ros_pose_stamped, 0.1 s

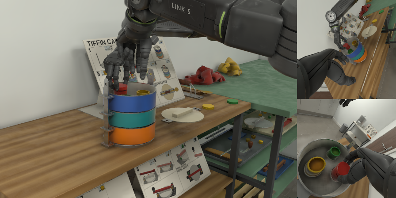R 639 19 160, -2 3 -100, 32 95 2, 40, tips 12 11 105, 20 63 105, 5 64 105, -8 35 48, -18 35 44. L 531 233 254, 0 0 -100, -48 88 0, 46, tips 13 -10 105, 20 -69 105, 6 -69 105, -8 -34 56, -18 -33 50. Base. Camera 366 941 414, 19 -94 -29, -98 -21 3
right_pose: {position: {x: 0.6391, y: 0.0185, z: 0.1601}, orientation: {x: -0.160, y: -0.987, z: -0.013, w: 0.011}}
right_gripper: {position: 0.0397}
right_thumb: {thumb_x: 0.0125, thumb_y: 0.0110, thumb_z: 0.1045}
right_index: {index_x: 0.0203, index_y: 0.0626, index_z: 0.1052}
right_middle: {middle_x: 0.0051, middle_y: 0.0639, middle_z: 0.1050}
right_ring: {ring_x: -0.0084, ring_y: 0.0349, ring_z: 0.0478}
right_little: {little_x: -0.0181, little_y: 0.0346, little_z: 0.0436}
left_pose: {position: {x: 0.5313, y: 0.2330, z: 0.2539}, orientation: {x: 0.248, y: -0.969, z: -0.002, w: 0.001}}
left_gripper: {position: 0.0461}
left_thumb: {thumb_x: 0.0126, thumb_y: -0.0101, thumb_z: 0.1045}
left_index: {index_x: 0.0201, index_y: -0.0686, index_z: 0.1053}
left_middle: {middle_x: 0.0057, middle_y: -0.0688, middle_z: 0.1051}
left_ring: {ring_x: -0.0084, ring_y: -0.0342, ring_z: 0.0556}
left_little: {little_x: -0.0176, little_y: -0.0330, little_z: 0.0502}
base: {forward: 0.0000, left: 0.0000, turn_left: 0.000}

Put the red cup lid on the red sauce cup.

right_pose: {position: {x: 0.6387, y: 0.0168, z: 0.1602}, orientation: {x: -0.160, y: -0.987, z: -0.013, w: 0.011}}
right_gripper: {position: 0.0249}
right_thumb: {thumb_x: 0.0140, thumb_y: 0.0333, thumb_z: 0.1004}
right_index: {index_x: 0.0189, index_y: 0.0526, index_z: 0.1033}
right_middle: {middle_x: 0.0051, middle_y: 0.0531, middle_z: 0.1022}
right_ring: {ring_x: -0.0084, ring_y: 0.0345, ring_z: 0.0483}
right_little: {little_x: -0.0176, little_y: 0.0339, little_z: 0.0442}
left_pose: {position: {x: 0.5314, y: 0.2330, z: 0.2539}, orientation: {x: 0.248, y: -0.969, z: -0.002, w: 0.001}}
left_thumb: {thumb_x: 0.0125, thumb_y: -0.0103, thumb_z: 0.1045}
left_index: {index_x: 0.0201, index_y: -0.0688, index_z: 0.1053}
left_little: {little_x: -0.0174, little_y: -0.0331, little_z: 0.0503}
base: {forward: 0.0000, left: -0.0001, turn_left: 0.000}
